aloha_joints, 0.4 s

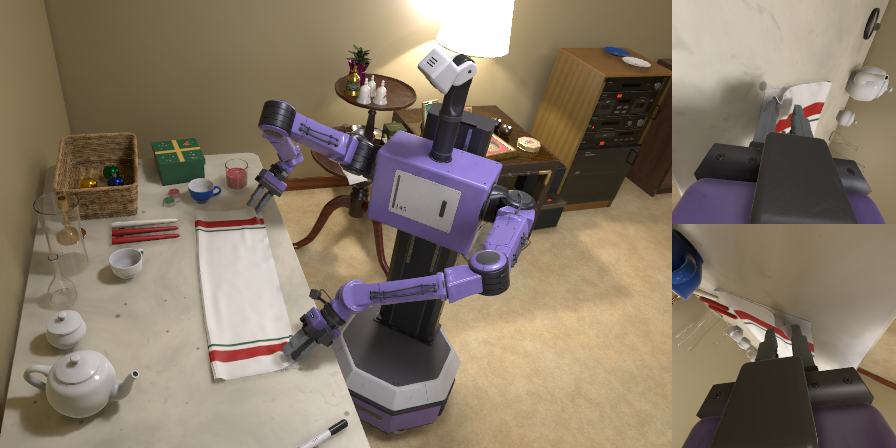R joints 129 34 -77 137 146 -107 -9, 181 -547 28, 72 -20 -66, -42 63 -66, 23. L joints 90 7 71 73 44 40 -53, 648 -115 27, 61 -44 -66, 44 -51 74, 24. Torso joints 602. Camera 1461 304 1119, -74 -31 -60, -46 88 10
[1.569, 0.117, 1.235, 1.270, 0.770, 0.690, -0.917, 0.25, 2.252, 0.600, -1.346, 2.399, 2.553, -1.868, -0.157, 0.25, 0.602]

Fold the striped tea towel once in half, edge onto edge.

[1.622, 0.217, 1.259, 1.433, 0.732, 0.761, -0.902, 0.26, 2.278, 0.565, -1.450, 2.441, 2.498, -1.927, -0.115, 0.26, 0.603]
